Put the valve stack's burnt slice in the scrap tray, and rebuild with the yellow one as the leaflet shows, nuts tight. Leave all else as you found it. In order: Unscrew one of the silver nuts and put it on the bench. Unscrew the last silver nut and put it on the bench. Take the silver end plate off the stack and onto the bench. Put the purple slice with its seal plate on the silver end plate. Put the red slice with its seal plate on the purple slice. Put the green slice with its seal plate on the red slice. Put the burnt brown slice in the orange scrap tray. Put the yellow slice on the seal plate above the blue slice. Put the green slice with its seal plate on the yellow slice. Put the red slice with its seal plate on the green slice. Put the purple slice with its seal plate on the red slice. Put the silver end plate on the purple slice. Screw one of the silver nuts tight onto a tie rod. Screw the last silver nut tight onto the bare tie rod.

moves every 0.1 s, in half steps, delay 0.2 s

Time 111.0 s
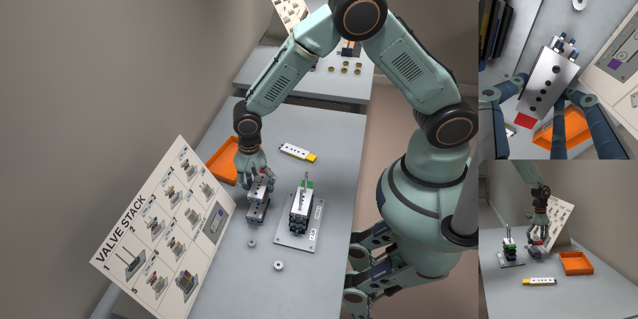C543 R490699430500600500405500532033t500441646i505505646m495505646e548572430

R493542483t500523499i480487484m520487485
R494536487t500522499i481487485m519487486
R498526493498500499500t500521499m518488486
R501518498i482488486
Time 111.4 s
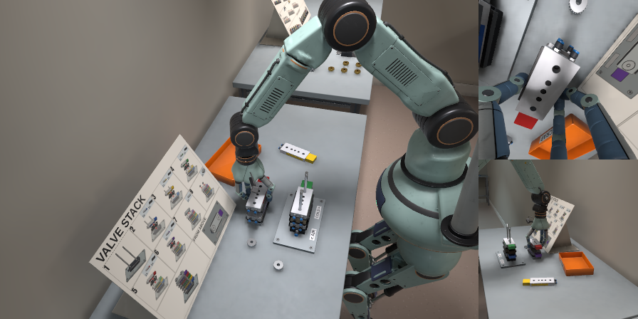C543 R488706427502600500405502532033t500441646i505505646m495505646e543577429

R500512500t500520499
Rm517488487
hold
hold
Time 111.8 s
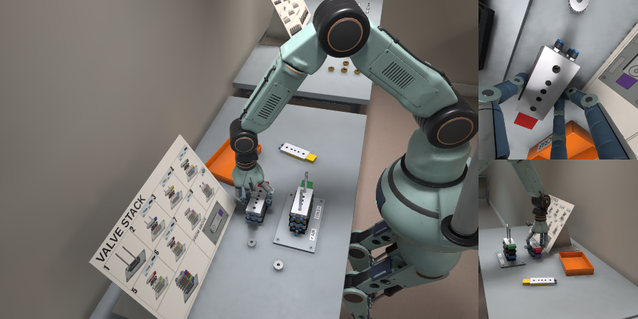C543 R488709427502600499405502532033t500441646i505505646m495505646e541579429

R500502500t500492499i500498498m499499498
Rt500490499i505501500m495501500
Rt500488498i505501500m494502501
Rt500491498i505502501
Rt500497501
